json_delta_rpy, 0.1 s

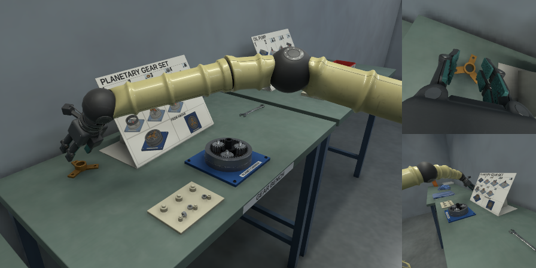R 1062 204 87, 68 -2 -73, -3 -100 0, 50. Base. Camera 292 634 530, 53 -72 -44, -81 -59 0

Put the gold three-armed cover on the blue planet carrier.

{"arm": {"position": {"x": 8.8, "y": -5.6, "z": -4.9}}}
